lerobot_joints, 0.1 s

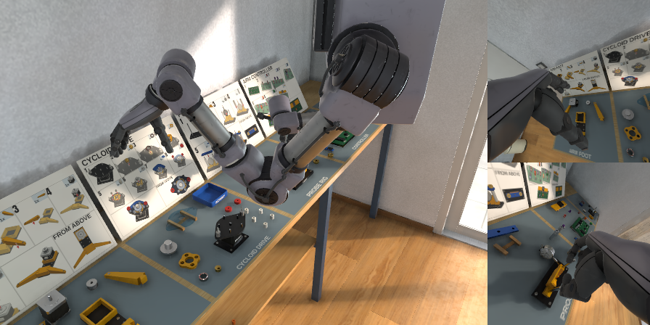R joints -33 20 117 -13 -104 121, 173 -454 166, -1 1 -100, -41 -91 -1, 11, tips 15 28 109, 22 64 110, 5 43 74, -11 40 66, -27 37 59. L joints 26 -15 124 164 111 171, 509 97 453, 0 1 -100, -100 0 0, 96, tips 15 12 123, 26 -105 124, 5 -106 125, -16 -106 122, -40 -102 103. Torso joints 801. Base. Camera 171 888 911, 11 -85 -52, -99 -11 -3
{"right_j1.pos": -32.7, "right_j2.pos": 20.4, "right_j3.pos": 117.4, "right_j4.pos": -13.2, "right_j5.pos": -104.0, "right_j6.pos": 120.9, "right_grip.pos": 11, "right_thumb_x.pos": 15.4, "right_thumb_y.pos": 27.8, "right_thumb_z.pos": 108.5, "right_index_x.pos": 22.4, "right_index_y.pos": 64.3, "right_index_z.pos": 109.9, "right_middle_x.pos": 5.0, "right_middle_y.pos": 43.4, "right_middle_z.pos": 74.0, "right_ring_x.pos": -11.3, "right_ring_y.pos": 40.4, "right_ring_z.pos": 66.0, "right_little_x.pos": -27.0, "right_little_y.pos": 37.4, "right_little_z.pos": 59.4, "left_j1.pos": 25.6, "left_j2.pos": -15.0, "left_j3.pos": 123.7, "left_j4.pos": 163.9, "left_j5.pos": 111.1, "left_j6.pos": 171.0, "left_grip.pos": 100, "left_thumb_x.pos": 15.0, "left_thumb_y.pos": 12.0, "left_thumb_z.pos": 123.1, "left_index_x.pos": 25.9, "left_index_y.pos": -105.4, "left_index_z.pos": 124.4, "left_middle_x.pos": 5.0, "left_middle_y.pos": -106.2, "left_middle_z.pos": 125.3, "left_ring_x.pos": -16.1, "left_ring_y.pos": -106.3, "left_ring_z.pos": 121.7, "left_little_x.pos": -39.7, "left_little_y.pos": -102.0, "left_little_z.pos": 103.2, "t1.pos": 801.2, "forward.pos": 0.0, "left.pos": 0.0, "turn_left.pos": 0.0}

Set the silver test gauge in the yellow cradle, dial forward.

{"right_j1.pos": -31.1, "right_j2.pos": 27.0, "right_j3.pos": 110.6, "right_j4.pos": -1.5, "right_j5.pos": -104.7, "right_j6.pos": 124.5, "right_grip.pos": 11, "right_thumb_x.pos": 15.5, "right_thumb_y.pos": 27.9, "right_thumb_z.pos": 108.5, "right_index_x.pos": 22.2, "right_index_y.pos": 64.2, "right_index_z.pos": 110.0, "right_middle_x.pos": 5.0, "right_middle_y.pos": 43.5, "right_middle_z.pos": 73.9, "right_ring_x.pos": -11.4, "right_ring_y.pos": 40.5, "right_ring_z.pos": 66.2, "right_little_x.pos": -26.6, "right_little_y.pos": 37.5, "right_little_z.pos": 59.5, "left_j1.pos": 25.6, "left_j2.pos": -15.1, "left_j3.pos": 123.6, "left_j4.pos": 163.8, "left_j5.pos": 111.0, "left_j6.pos": 171.0, "left_grip.pos": 100, "left_thumb_x.pos": 15.0, "left_thumb_y.pos": 11.9, "left_thumb_z.pos": 123.1, "left_index_x.pos": 25.9, "left_index_y.pos": -105.4, "left_index_z.pos": 124.4, "left_middle_x.pos": 5.0, "left_middle_y.pos": -106.2, "left_middle_z.pos": 125.3, "left_ring_x.pos": -16.1, "left_ring_y.pos": -106.3, "left_ring_z.pos": 121.7, "left_little_x.pos": -39.7, "left_little_y.pos": -102.0, "left_little_z.pos": 103.2, "t1.pos": 801.2, "forward.pos": 0.2, "left.pos": 0.0, "turn_left.pos": 0.0}
